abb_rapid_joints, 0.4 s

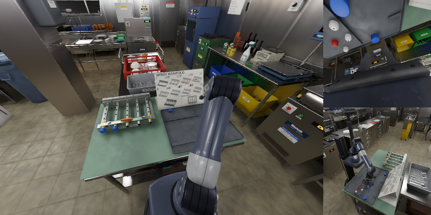R joints 32 50 64 -40 50 -97, 538 -430 101, 3 -60 -80, 100 -3 7, 42. Torso joints 526. Base. Camera 22 134 657, 70 -16 -69, -22 -98 0
MoveAbsJ [32.1,49.6,63.8,-39.7,50.3,-97.4], vmax, fine, tool0;
g_MoveTo 41.8;
Set_torso [526.4];
Set_base [0.0,0.0,0.0];

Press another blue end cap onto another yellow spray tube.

MoveAbsJ [33.7,55.5,59.2,-44.2,49.3,-99.3], vmax, fine, tool0;
Set_base [0.1,0.0,0.0];
